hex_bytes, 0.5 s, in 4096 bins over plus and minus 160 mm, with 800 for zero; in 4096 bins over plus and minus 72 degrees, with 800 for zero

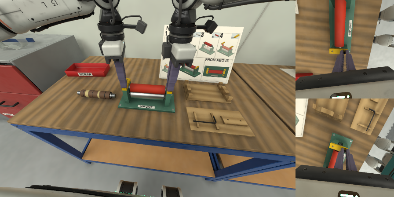R 89 250 309, 0 100 0, 9 0 -100, 9. L -100 249 331, 0 100 0, 9 0 -100, 9. Base. Head 6 46. Camera 375, 0 72 70, 100 0 0

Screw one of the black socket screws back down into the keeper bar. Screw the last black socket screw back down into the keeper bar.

8097FC8038047F69AFD037FB7F68028047FC9A6CFF800800800800800
